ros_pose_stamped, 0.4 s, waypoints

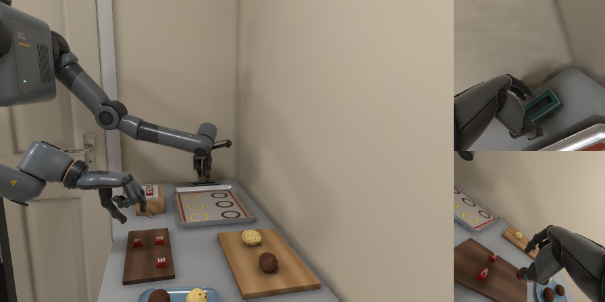R 410 -241 125, 42 -3 -91, 91 6 42, 19, tips 17 22 124, 26 70 125, 6 44 75, -13 40 66. L 604 327 44, 0 1 -100, 19 -98 -1, 65, tips 17 -6 124, 27 -87 125, 6 -88 125, -13 -40 67. Camera 548 -963 418, 11 97 -20, 99 -11 1
right_pose: {position: {x: 0.4099, y: -0.2406, z: 0.1252}, orientation: {x: 0.672, y: 0.709, z: 0.137, w: 0.166}}
right_gripper: {position: 0.0187}
right_thumb: {thumb_x: 0.0172, thumb_y: 0.0218, thumb_z: 0.1237}
right_index: {index_x: 0.0256, index_y: 0.0702, index_z: 0.1253}
right_middle: {middle_x: 0.0056, middle_y: 0.0439, middle_z: 0.0746}
right_ring: {ring_x: -0.0131, ring_y: 0.0404, ring_z: 0.0663}
left_pose: {position: {x: 0.6041, y: 0.3272, z: 0.0445}, orientation: {x: -0.995, y: -0.097, z: -0.001, w: 0.003}}
left_gripper: {position: 0.0654}
left_thumb: {thumb_x: 0.0170, thumb_y: -0.0057, thumb_z: 0.1237}
left_index: {index_x: 0.0273, index_y: -0.0874, index_z: 0.1248}
left_middle: {middle_x: 0.0056, middle_y: -0.0879, middle_z: 0.1246}
left_ring: {ring_x: -0.0131, ring_y: -0.0402, ring_z: 0.0669}

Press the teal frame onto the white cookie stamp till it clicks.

right_pose: {position: {x: 0.4099, y: -0.2408, z: 0.1251}, orientation: {x: 0.672, y: 0.709, z: 0.137, w: 0.166}}
right_gripper: {position: 0.0190}
right_thumb: {thumb_x: 0.0171, thumb_y: 0.0212, thumb_z: 0.1237}
right_index: {index_x: 0.0260, index_y: 0.0702, index_z: 0.1253}
right_middle: {middle_x: 0.0056, middle_y: 0.0439, middle_z: 0.0740}
right_ring: {ring_x: -0.0133, ring_y: 0.0402, ring_z: 0.0652}
left_pose: {position: {x: 0.6026, y: 0.3421, z: 0.0262}, orientation: {x: -0.996, y: -0.093, z: -0.005, w: 0.004}}
left_gripper: {position: 0.0659}
left_thumb: {thumb_x: 0.0171, thumb_y: -0.0052, thumb_z: 0.1238}
left_index: {index_x: 0.0273, index_y: -0.0879, index_z: 0.1240}
left_middle: {middle_x: 0.0056, middle_y: -0.0881, middle_z: 0.1246}
left_ring: {ring_x: -0.0130, ring_y: -0.0401, ring_z: 0.0663}
